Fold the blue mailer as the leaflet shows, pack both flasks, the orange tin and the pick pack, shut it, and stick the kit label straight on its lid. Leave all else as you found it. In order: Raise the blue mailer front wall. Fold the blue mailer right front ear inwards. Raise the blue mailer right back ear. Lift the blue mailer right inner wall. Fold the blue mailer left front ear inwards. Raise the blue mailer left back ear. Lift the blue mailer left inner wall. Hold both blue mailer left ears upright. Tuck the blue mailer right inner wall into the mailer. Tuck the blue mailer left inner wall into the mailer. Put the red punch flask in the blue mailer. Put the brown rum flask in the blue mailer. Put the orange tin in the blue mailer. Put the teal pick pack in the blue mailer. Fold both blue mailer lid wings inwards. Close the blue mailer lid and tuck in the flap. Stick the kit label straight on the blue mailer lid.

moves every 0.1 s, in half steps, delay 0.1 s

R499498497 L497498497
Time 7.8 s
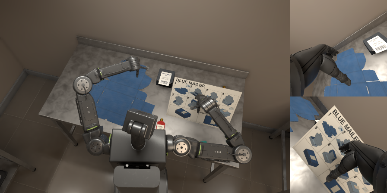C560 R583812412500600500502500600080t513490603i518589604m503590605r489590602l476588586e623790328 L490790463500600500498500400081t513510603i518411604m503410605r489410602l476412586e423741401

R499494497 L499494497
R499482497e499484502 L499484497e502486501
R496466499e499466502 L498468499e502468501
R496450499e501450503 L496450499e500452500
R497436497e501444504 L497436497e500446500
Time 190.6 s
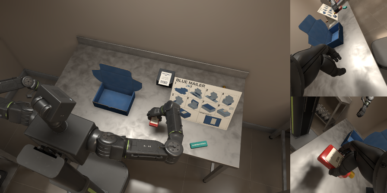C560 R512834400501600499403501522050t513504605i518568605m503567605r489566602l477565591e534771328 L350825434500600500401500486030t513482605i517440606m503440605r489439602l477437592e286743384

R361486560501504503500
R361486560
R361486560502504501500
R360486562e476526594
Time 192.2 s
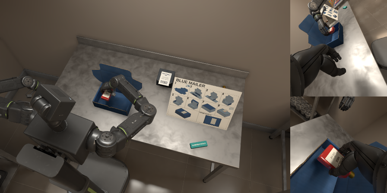C560 R437836447500600498405500531050t513504605i518568605m503567605r489566602l477565591e503786383 L350825434500600500401500486030t513482605i517440606m503440605r489439602l477437592e286743384

hold
hold
hold
R500516500
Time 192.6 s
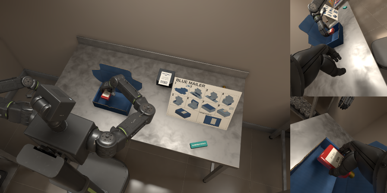C560 R437836447500600499405500531050t513504605i518567605m504567605r489566602l476565591e503786383 L350825434500600500401500486030t513482605i517440606m503440605r489439602l477437592e286743384

R500536500
R500560500e484524498
R501576498e480530497
R501584496e476534496
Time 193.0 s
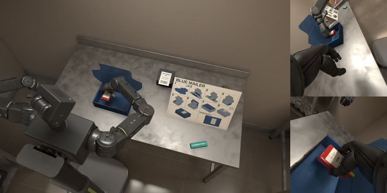C560 R437845448500600499405500531050t513504605i518567605m504567605r489566602l476565591e501789383 L350825434500600500401500486030t513482605i517440606m503440605r489439602l477437592e286743384

R501582496e474536495
R501568496e478530496
R501550496
R499534497
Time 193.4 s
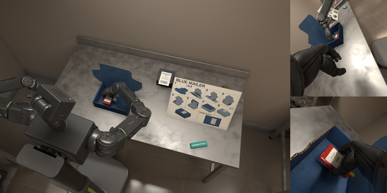C560 R437857448500600499405500531050t513504605i518567605m504567605r489566602l476565591e497795382 L350825434500600500401500486030t513482605i517440606m503440605r489439602l477437592e286743384

R501522498m500494499l501498500
R501512498
hold
hold
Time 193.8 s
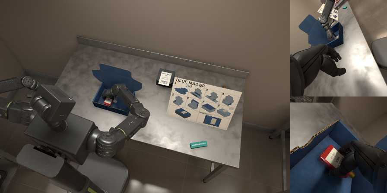C560 R436861448500600499405500531050t513504605i518567605m503567605r489566602l477565591e496796382 L350825434500600500401500486030t513482605i517440606m503440605r489439602l477437592e286743384

R501500496
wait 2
Rt499513500i500494500m500497500r500498500l500499500
Rt501500500i500499500m500499500r500499500l500499500
Rt500499500i500501500m500501500r500501500l500501500
Rt500499500i500502500m500502500r500502500l500502500
Rt499499500i500502500m500503500r500503500l500503500
Rt500498500i500503500m500503500r500503500l500503500
Rt500497500i500507500m500507500r500508500l500508500
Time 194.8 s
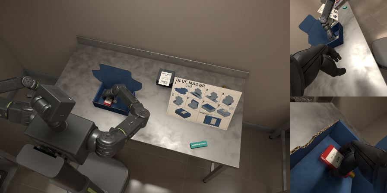C560 R437861448500600499405500531057t512500604i518570605m503570605r489570602l477569591e496796382 L350825434500600500401500486030t513482605i517440606m503440605r489439602l477437592e286743384

Rt500499500l500510499
Rt500502500r500505500
Rt500503500
R501486498
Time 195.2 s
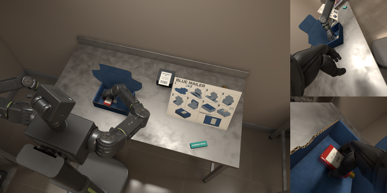C560 R437861448500600499405500531063t513501604i518576605m503576605r489576602l477578590e496796382 L350825434500600500401500486030t513482605i517440606m503440605r489439602l477437592e286743384

R501466498
R501436498
R501408498
R501388498
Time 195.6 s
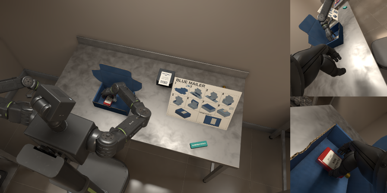C560 R436852448500600500405500531062t513501604i518577605m503576605r489577602l477579590e499793382 L350825434500600500401500486030t513482605i517440606m503440605r489439602l477437592e286743384

R503378499e530444511
R503370499e529436515
R501362498
R501354498
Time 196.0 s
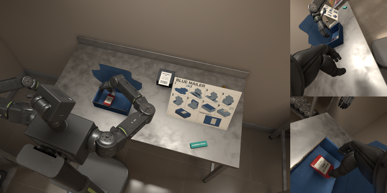C560 R437831448500600500405500531062t513501604i518577605m503576605r489577602l477579590e504783384 L350825434500600500401500486030t513482605i517440606m503440605r489439602l477437592e286743384

R501350498
R503346497
R505346498e510422514
R519348494500502500500e517408506
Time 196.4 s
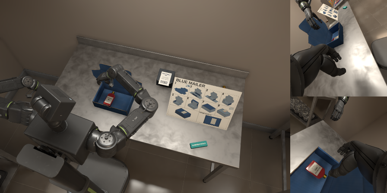C560 R437805448500600500405500531062t513501604i518577605m503576605r489577602l477579590e507771386 L350825434500600500401500486030t513482605i517440606m503440605r489439602l477437592e286743384

R538356490500506500500e525400494
R568372484500508500500e541402475
R599396481498512499500e553414449
R624422475497514501500e557428436
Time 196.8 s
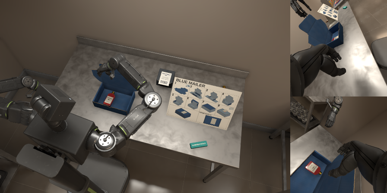C560 R446782446500600500406500535062t513501604i518577605m503576605r489577602l477579590e513754383 L350825434500600500401500486030t513482605i517440606m503440605r489439602l477437592e286743384

R638448472497516501500e560450424
R647464471500516500500e559466415
R650474469500518500500e552472417
R638478472500516500500e541470423
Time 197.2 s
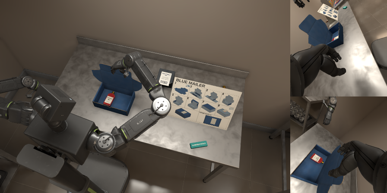C560 R470775442500600500410500544062t513501604i518577605m503576605r489577602l477579590e523747369 L350825434500600500401500486030t513482605i517440606m503440605r489439602l477437592e286743384

R618484475498514499500
R583488481
R546494489499506497500
R517496495
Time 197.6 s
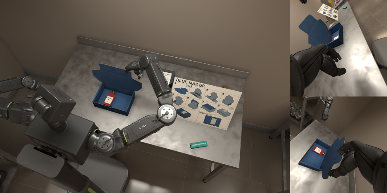C560 R487773439499600499413500549062t513501604i518577605m503576605r489577602l477579590e528745361 L350825434500600500401500486030t513482605i517440606m503440605r489439602l477437592e286743384

hold
R499498497500500500500
hold
hold
B500496502
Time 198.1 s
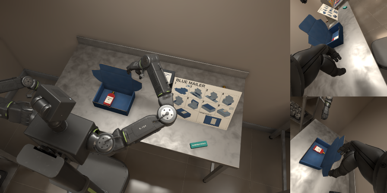C560 R487772439500600499413500550062t513501604i518577605m503576605r489577602l477579590e528745360 L350825434500600500401500486030t513482605i517440606m503440605r489439602l477437592e286743384

B501490505
B503482509
B504475513
B505467517
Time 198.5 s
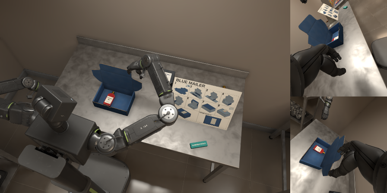C560 R489772439500600499412500548062t513501604i518577605m503576605r489577602l477579590e534745362 L353825432500600500401500484030t513482605i517440606m503440605r489439602l477437592e292743380

B506460521
B507454524
B508448527
B509443529
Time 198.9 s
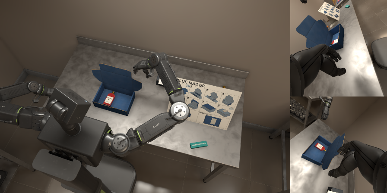C560 R500772441500600499410500543062t513501604i518577605m503576605r489577602l477579590e550745366 L364825424500600500403500478030t513482605i517440606m503440605r489439602l477437592e307743368

B510439532
B510435534
B511431536
B512428537
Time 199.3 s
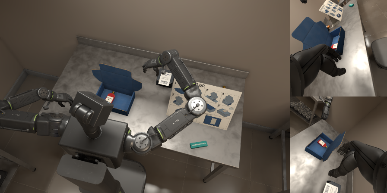C560 R515772444500600499406500534062t513501604i518577605m503576605r489577602l477579590e572745375 L381825415500600500405500469030t513482605i517440606m503440605r489439602l477437592e331743353

B512427538
B512426538
R501500498 B512426538
B512427538
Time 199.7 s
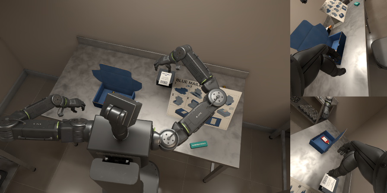C560 R533772450500600499403500524062t513501604i518577605m503576605r489577602l477579590e597745388 L403825406500600500409500458030t513482605i517440606m503440605r489439602l477437592e359743339

B512428538
B512430537
B511433535
B510437532
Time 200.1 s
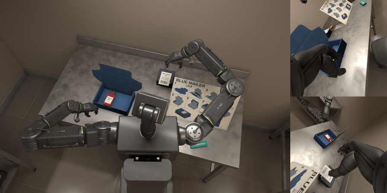C560 R549772457500600499401500513062t513501604i518577605m503576605r489577602l477579590e619745402 L425825400500600500414500449030t513482605i517440606m503440605r489439602l477437592e388743328

B509442530
B509447528
B507452525
B506458521
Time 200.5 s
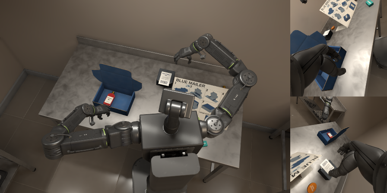C560 R561772464500600499400500504062t513501604i518577605m503576605r489577602l477579590e635745415 L442825396500600500419500441030t513482605i517440606m503440605r489439602l477437592e411743322

B505465518
B504473515
B503480511
B502487506
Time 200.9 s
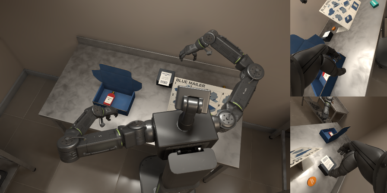C560 R568773469500600499400500499062t513501604i518577605m503576605r489577602l477579590e643745422 L453825395500600500422500438030t513482605i517440606m503440605r489439602l477437592e423743320

hold
hold
hold
hold
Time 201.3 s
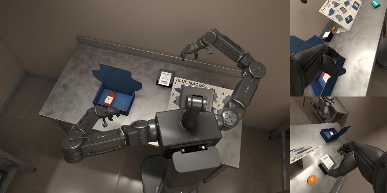C560 R569773470500600499400500499062t513501604i518577605m503576605r489577602l477579590e644745423 L454825395500600500422500437030t513482605i517440606m503440605r489439602l477437592e425743320

hold
hold
R520514497500502500500t500498500i500502500m500503500r500503500l500502499
R539528493500506500500t500495500i500506500m500506500r500507500l500505498
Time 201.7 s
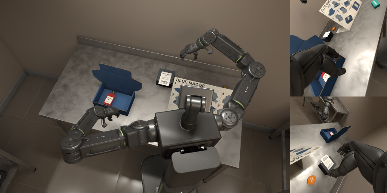C560 R569773470500600499400500499062t513501604i518577605m503576605r489577602l477579590e644745423 L454825395500600500422500437030t513482605i517440606m503440605r489439602l477437592e424743320

R565548490500510500500t500495500m500506500
R585562488500512500500
R596572488500512500500
R600576488500512500500
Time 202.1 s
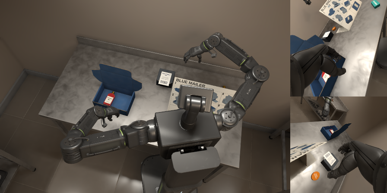C560 R580781469500600499400500504073t513496604i518582605m503583605r489583602l477583588e654750416 L454825395500600500422500437030t513482605i517440606m503440605r489439602l477437592e424743320

R600576488500514500500
R598576487500514500500e552524440
R597576486500514500500e545518442
R597574486500514500500
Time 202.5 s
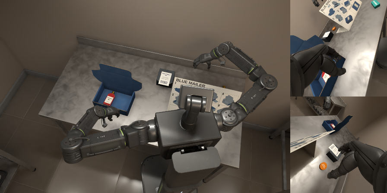C560 R596794467500600500401500512074t513496604i518582605m503583605r489583602l477583588e663755405 L454825395500600500422500437030t513482605i517440606m503440605r489439602l477437592e424743320

R598574489501514498500
R598574489501514498500
R598576489501514498500
R598576487500514500500
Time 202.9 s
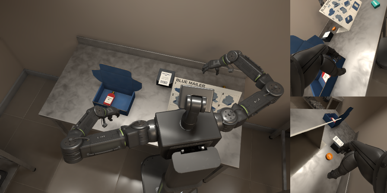C560 R613807466500600500402500520074t513496604i518582605m503583605r489583602l477583588e669758396 L454825395500600500422500437030t513482605i517440606m503440605r489439602l477437592e424743320

R598576487500514500500
R598574487500514500500
R596574488501514498500
R596574488501514498500
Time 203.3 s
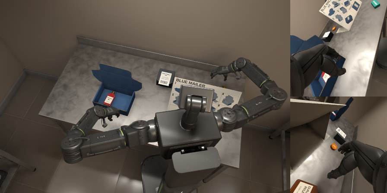C560 R630820464499600500404499528074t513496604i518582605m503583605r489583602l477583588e671760390 L454825395500600500422500437030t513482605i517440606m503440605r489439602l477437592e424743320

R596576488501514498500
R596574488501512498500
R583564488501512498500
R565550490
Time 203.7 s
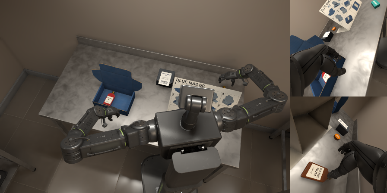C560 R646833463499600500407500536074t513496604i518582605m503583605r489583602l477583588e672762389 L454825395500600500422500437030t513482605i517440606m503440605r489439602l477437592e424743320

R539530493501506498500
R518512496
R505502498
hold
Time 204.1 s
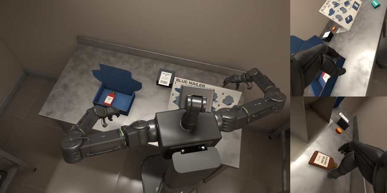C560 R653839462500600500408500539074t513496604i518582605m503583605r489583602l477583588e672763389 L454825395500600500422500437030t513482605i517440606m503440605r489439602l477437592e424743320

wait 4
R498498499
hold
hold
R496510494506494502500
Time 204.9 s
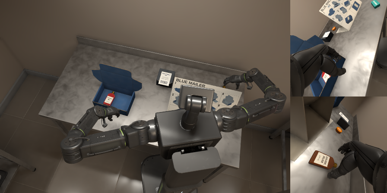C560 R653839462500600500408500539074t513496604i518582605m503583605r489583602l477583588e672763389 L454825395500600500422500437030t513482605i517440606m503440605r489439602l477437592e424743320

R491524490512486502500
R486542486518476502500
R482554485523470502500
R482564485523468502500e491522514
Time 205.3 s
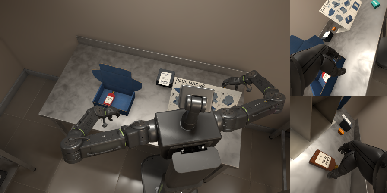C560 R651845460498600509404496528074t513496604i518582605m503583605r489583602l477583588e671765389 L454825395500600500422500437030t513482605i517440606m503440605r489439602l477437592e424743320

R483566488521472501500e488524521
R488564491515480501500
R494558493
R498548495
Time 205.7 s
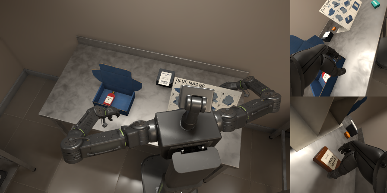C560 R649856459496598518401493514074t513496604i518582605m503583605r489583602l477583588e669770393 L454825395500600500422500437030t513482605i517440606m503440605r489439602l477437592e424743320

R499538497
R499522497
hold
hold
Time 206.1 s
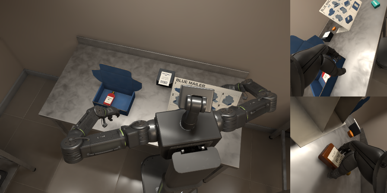C560 R648861459495598518401493514074t513496604i518582605m503583605r489583602l477583588e667773394 L454825395500600500422500437030t513482605i517440606m503440605r489439602l477437592e424743320

hold
Rt500503500i500497500m500497500r500497500l500498501
Rt500506500i500495500m500495500r500495500l500496502
Ri500495500m500495500r500495500
Rt500505500i500495500m500495500r500495500l500496502
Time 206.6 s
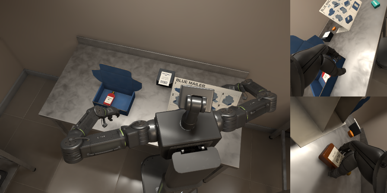C560 R648861459496598518401493514064t513501604i518578605m503578605r489579602l477580590e667773394 L454825395500600500422500437030t513482605i517440606m503440605r489439602l477437592e424743320

Rt500505500i500495500m500495500r500495500l500496502
Rt500505500i500495500m500495500r500495500l500496502
Rt500505500i500495500m500495500r500495500l500495501
Rt500505500i500495500m500495500r500495500l500495500
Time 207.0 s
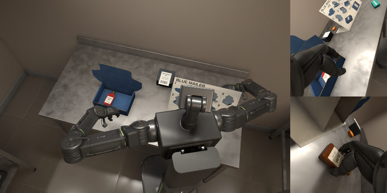C560 R648861459496598518401493514054t513506604i518572605m503573605r489573602l477574592e667773394 L454825395500600500422500437030t513482605i517440606m503440605r489439602l477437592e424743320

Rt500501500i500499500m501500500r500494500l500495500
Rt500510500i500496500m500499500r500499500
Rt501520499i500492500m500497500r500499500l500498500
Rt501526496i500488499m500494499r501498500
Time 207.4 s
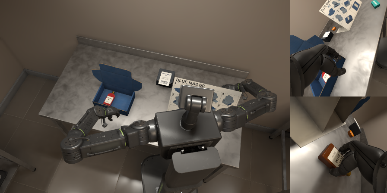C560 R648861459496598518401493514052t513507605i518571605m503572605r489572602l477569592e667773394 L454825395500600500422500437030t513482605i517440606m503440605r489439602l477437592e424743320

Rt501523496
Rt501523496i499487499m500493499l500499500
hold
hold
R501482498t500523497 L515480505500508500500
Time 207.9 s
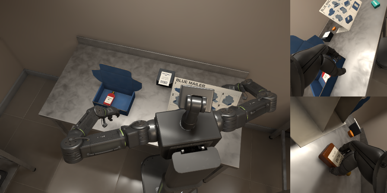C560 R648861459496598518401493514051t513508604i517572605m503572605r490572602l477568592e667773394 L454825395500600500422500437030t513482605i517440606m503440605r489439602l477437592e424743320

R501460498 L531462515500518500500
R501434498 L545446523500524500500
R500414500 L544446525502524501500
R501404498 L531462515502518501500
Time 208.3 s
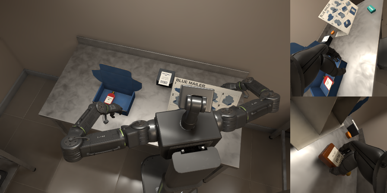C560 R649852459496598518401493514051t513508605i517572605m503572605r490572602l477568592e670768391 L460817399500600500416500446030t513482605i517440606m503440605r489439602l477437592e423745322

R499402497 L514480507
R499414497
R499430497 L501498498
R500456500
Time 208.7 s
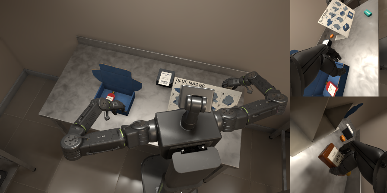C560 R648837459496598518401493514051t513508605i517572605m503572605r490572602l477568592e673762385 L462815400500600500413500450030t513482605i517440606m503440605r489439602l477437592e423745323

hold
hold
R499498497
Rt499523496i500487499m501493499r500497500
